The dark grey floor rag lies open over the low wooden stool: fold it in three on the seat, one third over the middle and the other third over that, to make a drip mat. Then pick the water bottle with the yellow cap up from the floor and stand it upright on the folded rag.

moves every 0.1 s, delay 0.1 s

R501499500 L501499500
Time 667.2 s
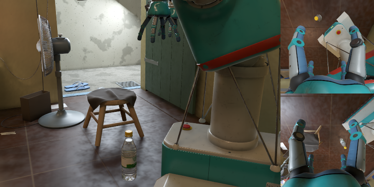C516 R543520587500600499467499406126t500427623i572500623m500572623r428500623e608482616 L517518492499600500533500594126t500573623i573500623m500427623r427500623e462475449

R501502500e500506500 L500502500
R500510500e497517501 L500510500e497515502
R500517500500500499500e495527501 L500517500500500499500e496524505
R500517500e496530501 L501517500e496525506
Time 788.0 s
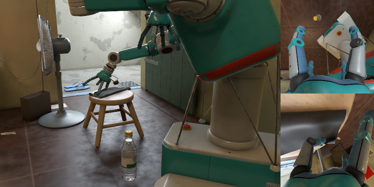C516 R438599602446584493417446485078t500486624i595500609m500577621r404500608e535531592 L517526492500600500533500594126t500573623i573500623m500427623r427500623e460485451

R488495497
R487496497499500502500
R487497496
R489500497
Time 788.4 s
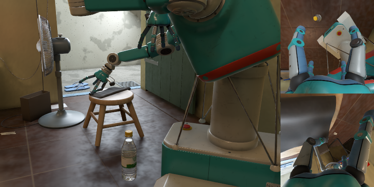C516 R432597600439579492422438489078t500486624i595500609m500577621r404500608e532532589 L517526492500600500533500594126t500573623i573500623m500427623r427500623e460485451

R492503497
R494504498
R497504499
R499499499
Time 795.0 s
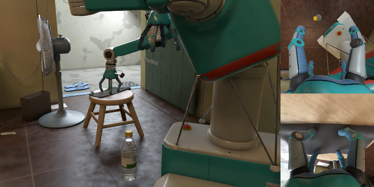C516 R456602616493600504402494483078t500454623i544500623m500545623r454500623e523522588 L517526492500600500533500594126t500573623i573500623m500427623r427500623e460485451

hold
R501503500i503500501
hold
hold
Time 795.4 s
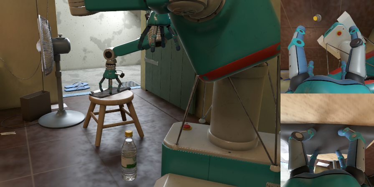C516 R456602616493600504402494483078t500454623i544500623m500545623r454500623e522522588 L517526492500600500533500594126t500573623i573500623m500427623r427500623e460485451

R501503497500500499500i504500501 L487499490e491488482
R502503495499500498500 L473499480e482485463
R503503490499500497500 L464498473
R504503488499500497500t500501500i505500501 L461498470
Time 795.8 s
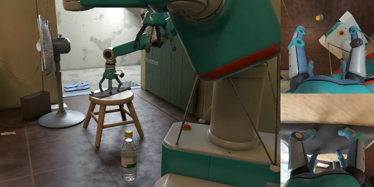C516 R456602615495600502402495483078t500454623i544500623m500545623r454500623e521522587 L511526488499600500533500594126t500573623i573500623m500427623r427500623e456482444

R505503486499500498500 L458498468
R506503487499500498500i506500501 L458499469
R505502490 L459499469
R503502494 L459499469
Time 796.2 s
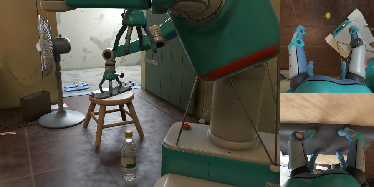C516 R458602610498600500401498483078t500455623i544500623m500545623r454500623e523523588 L496526476500600500533500594126t500573623i573500623m500427623r427500623e450483419

R502498497 L459498469501500501500
R502494498t500499500r501500500 L458498469
R501485499 L460498470e513494452
R500478499i499500500e507491513 L464499472e514493460
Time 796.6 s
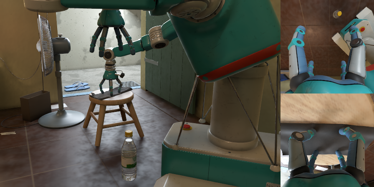C516 R458602608499600500401499483077t500455623i547500624m500545623r454500623e525524590 L477526462499600500533500594126t500573623i573500623m500427623r427500623e452483393

R500474493i497500499 L469499476e513495468
R500475488500500499500 L474499480
R500485491 L485499489
R500494496i499500500
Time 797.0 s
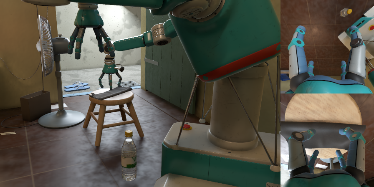C516 R459592605500600500401500483078t500454623i547500623m500545623r454500623e529521596 L461526450500600500533500594126t500573623i573500623m500427623r427500623e458481378

L500499500
hold
R502498497t500504500i496500500m500496500r504500500
R506496479t500511500i489500500m500489500r511500500
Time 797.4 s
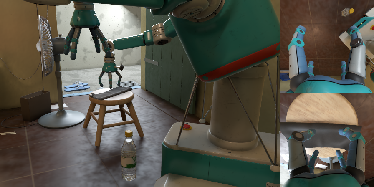C516 R458591604500600500401500483078t500454623i546500623m500545623r454500623e529520596 L460526449499600500533500594126t500573623i573500623m500427623r427500623e458481378

R511493461t500508500i488500499m500488499r512500499
R515491451t500502500i498500500m500498500r502500500 L501498500
R515491450t500503500i497500500m500497500r503500500
R515492450t500515496i481500495m500482495r518500495
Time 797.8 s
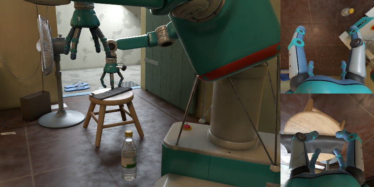C516 R463589590500600500401500483061t500462623i536500623m500536623r464500623e534523598 L460526449499600500533500594126t500573623i573500623m500427623r427500623e458481378

R515492450500500500500t500503500i497500500m500498500r503500500
R515492450t500508499i489500498m500489498r511500498
R514491450t500494502i508500502m500508502r492500502
R514491450t500496501
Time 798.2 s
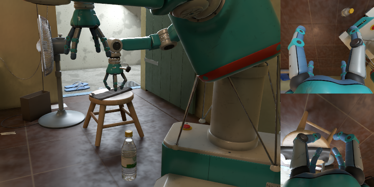C516 R469585568500600500401500483047t500469622i529500622m500529622r471500622e536527597 L460526449499600500533500594126t500573623i573500623m500427623r427500623e458481378

R515492450
R515492450m500503501e490508484
R515492450
R514492450
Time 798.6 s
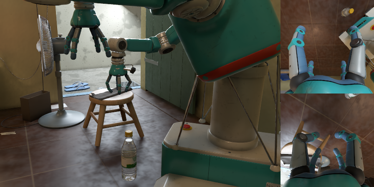C516 R477582543500600500401500483056t500465623i534500623m500535623r465500623e533531591 L460525449499600500533500594126t500573623i573500623m500427623r427500623e458481378

R514494450
R514499450
R514505451
R513511452
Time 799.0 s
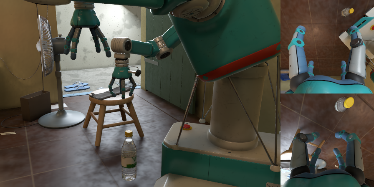C516 R483581522500600500401500483056t500465623i535500623m500535623r465500623e528536580 L460526449499600500533500594126t500573623i573500623m500427623r427500623e458481378

R513515453
R512518456
R510519461
R508522471500500501500
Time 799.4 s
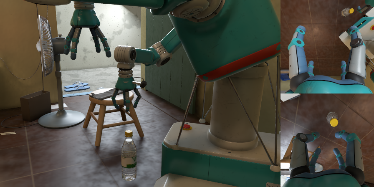C516 R488588502500600500401500483056t500465623i535500623m500534623r465500623e525542565 L460526449499600500533500594126t500573623i573500623m500427623r427500623e458481378

R505525482
R503527491500500500500
R501526498e503505496
R500516500
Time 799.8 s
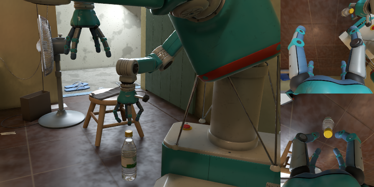C516 R490600495500600500401500483056t500465623i535500623m500534623r465500623e527546557 L460526449499600500533500594126t500573623i573500623m500427623r427500623e458481378

hold
hold
hold
R501508499t500504500i496500500m500496500r504500500
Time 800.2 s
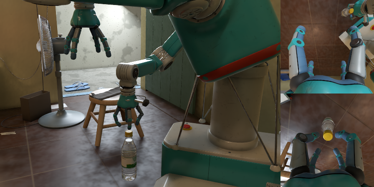C516 R490603495500600500401500483056t500465623i535500623m500534623r465500623e527546557 L460526449499600500533500594126t500573623i573500623m500427623r427500623e458481378

R502517498t500504499i494500499m500493499r506500499
R502517499t500514496i480500494m500479493r520500494
R501514500t500503499i496500499m500495499r504500499
R500512500t500511497i486500495m500486495r514500495
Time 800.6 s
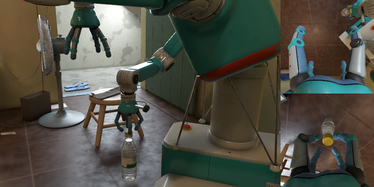C516 R490609494500600500401500483036t500474621i524500621m500523621r476500620e528548556 L460526449499600500533500594126t500573623i573500623m500427623r427500623e458481378

R500512500t500494502i509500503m500510503r492500503
R501512500i510500503m500510503r492500503
R501512501i513500505m500514504r489500504
R500507500t500497501i506500502m500506502r495500502
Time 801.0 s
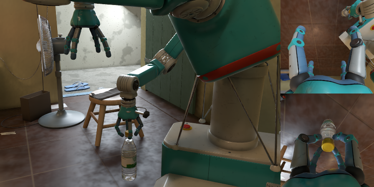C516 R490615494500600500401500483044t500471622i529500623m500528623r472500622e530549554 L460526449499600500533500594126t500573623i573500623m500427623r427500623e458481378

Ri501500500m500501500r498500500
Ri498500499
hold
Rt500504500i495500500m500495500r504500500
Rt500512500i488500500m500488500r512500500
Rt500512500i488500500m500488500
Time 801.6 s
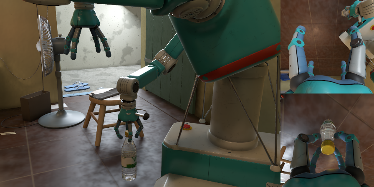C516 R490616494500600500401500483047t500470623i531500623m500530623r470500623e530549554 L460526449499600500533500594126t500573623i573500623m500427623r427500623e458481378

hold
Rt500508497i487500495m500488495r512500495
Rt500516491i475500486m500475486r524500487
Rt500517490i475500485m500476485r523500486
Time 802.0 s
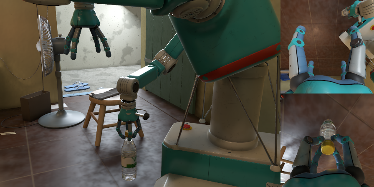C516 R490616494500600500401500483025t500481623i521500624m500520623r480500623e530549554 L460526449499600500533500594126t500573623i573500623m500427623r427500623e458481378

Rt500515492i477500487m500478488r519500489
Rt500516491i476500486m500477486r521500488
Ri475500485m500476486r521500487
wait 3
R500497500
hold
hold
R500486500
R500476500
R498470504
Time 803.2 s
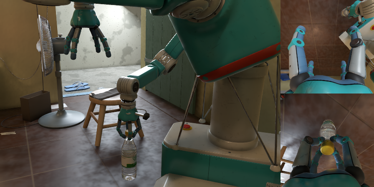C516 R490615494500600500401500483021t500483622i518500622m500517622r484500621e530549554 L460526449499600500533500594126t500573623i573500623m500427623r427500623e458481378

R497467510t500518489i472500483m500473483r524500485
R495465518t500521487i469500479m500471480r527500482e493489521
R493464526t500523485i467500476m500468476r530500478e494486526
R492463532e496486528
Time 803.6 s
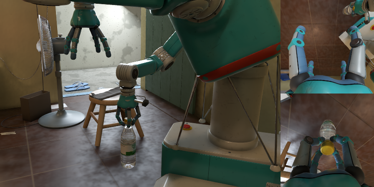C516 R489602499500600500401500483020t500483622i518500622m500517622r484500621e528546560 L460526449499600500533500594126t500573623i573500623m500427623r427500623e458481378

R491462534m500468477r529500479e497485529
R491463535e498484529
R490462536e498483528
R490462535e498480528
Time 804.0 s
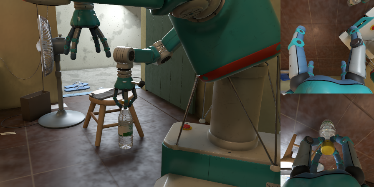C516 R486589511500600500401500483020t500484622i518500622m500517622r485500621e527540573 L460526449499600500533500594126t500573623i573500623m500427623r427500623e458481378

R491462535e495471531
R491461535e494462533
R491462535e496462532
R491462535e501468527
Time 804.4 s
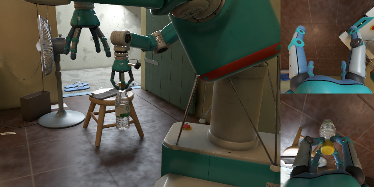C516 R482573527500600500401500483020t500484622i518500622m500517622r485500621e525527586 L460526449499600500533500594126t500573623i573500623m500427623r427500623e458481378

R491462535t500522486i468499477m501469478e503467525
R491461535e504464525
R491463536500501500500e506468522
R491465536
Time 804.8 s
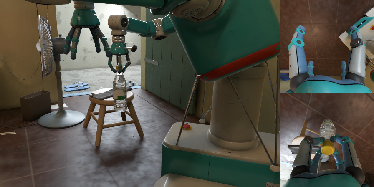C516 R478558543500600500401500483020t500484622i518500622m500517622r485500621e526512598 L460525449499600500533500594126t500573623i573500623m500427623r427500623e458481378

R491468537500500500500
R491477538
R490485539
R489491540
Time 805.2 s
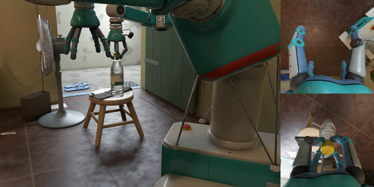C516 R473545561500600500401500483020t500484622i518500622m500517622r485500621e530503605 L460526449499600500533500594126t500573623i573500623m500427623r427500623e458481378

R489494541
R490496541
R490496541
R490496541
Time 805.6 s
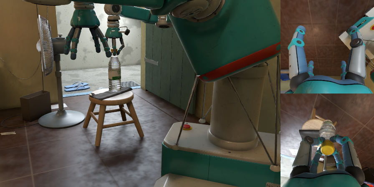C516 R468543579500600500401500483020t500484622i518500622m500517622r485500621e534500608 L460526449499600500533500594126t500573623i573500623m500427623r427500623e458481378

R490495541
R490495541
R490496539500500500500
R491499534
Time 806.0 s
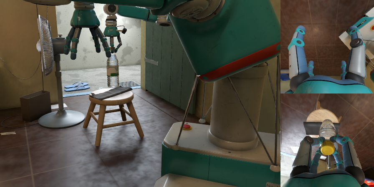C516 R464543595500600500401500484020t500484622i518500622m500517622r485500621e534497609 L460526449499600500533500594126t500573623i573500623m500427623r427500623e458481378

R493501528
R496505519
R498509510
R499512504
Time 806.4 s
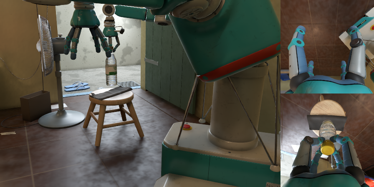C516 R460545610500600500401500483020t500484622i518500622m500517622r485500621e532497608 L460526449499600500533500594126t500573623i573500623m500427623r427500623e458481378

R500513501
R501511500
R501508499
R500506499i468499477m501469478r528499480
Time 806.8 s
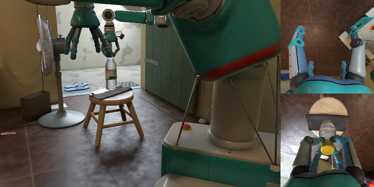C516 R459551611500600500401500483020t500484622i518500622m500517622r485500621e532500607 L460526449499600500533500594126t500573623i573500623m500427623r427500623e458481378

R500505500
R501503500
R501502500
R500500499
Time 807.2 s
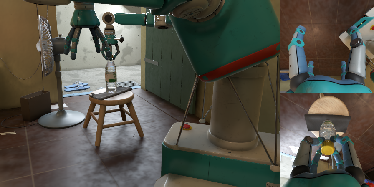C516 R459555611500600500401500483020t500484622i518500622m500517622r485500621e532502606 L460526449499600500533500594126t500573623i573500623m500427623r427500623e458481378

hold
hold
R501496500i468499477m501469478r529499480
Ri468499477m501469478r529499480
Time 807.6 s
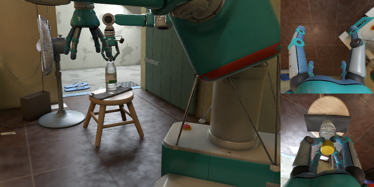C516 R459556611500600500401500483020t500484622i518500622m500517622r485500621e532502606 L460526449499600500533500594126t500573623i573500623m500427623r427500623e458481378

Ri468499477m501469478r528499480
R501499500t500512494i482499491m501483491r516499492
Rt500499500i499500500m500499500r501500500
R500499500t500499500i501500500m500501500r499500500
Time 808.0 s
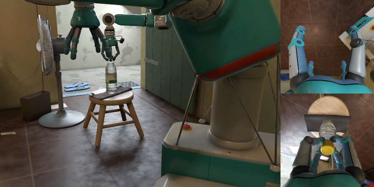C516 R459556611500600500401500484020t500483622i518500622m500517622r485500621e532502606 L460526449499600500533500594126t500573623i573500623m500427623r427500623e458481378

Rt500498500i502500500m500502500r498500500
Rt500497499i503500499m500503499r497500499
Rt500492500i508500500m500509500r491500500
Rt500488501i511500500m500512501r487500501
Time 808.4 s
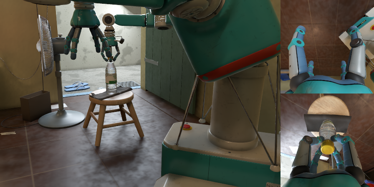C516 R459556611500600500401500484026t500480622i521500623m500520622r482500622e532502606 L460526449499600500533500594126t500573623i573500623m500427623r427500623e458481378

Rm500511501r488500502
Ri506500500
Rt500497500i503500500r496500501
Rr498500500
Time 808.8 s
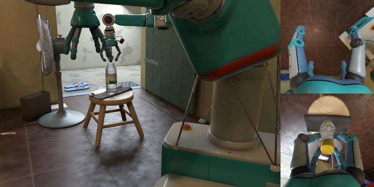C516 R459556611500600500401500483049t500469623i531500623m500531623r470500623e532502606 L460526449499600500533500594126t500573623i573500623m500427623r427500623e458481378

R501499500t500499500m500501500
Rr499500500
hold
hold
R501487500e501492503
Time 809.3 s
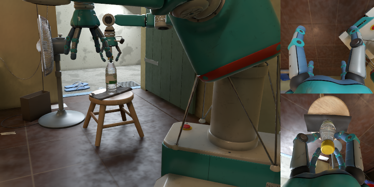C516 R459557611500600500401500483052t500468623i532500623m500532623r468500623e532502606 L460526449499600500533500594126t500573623i573500623m500427623r427500623e458481378

R501475499e501487504
R500470499e500486503
R501472499
R504473498
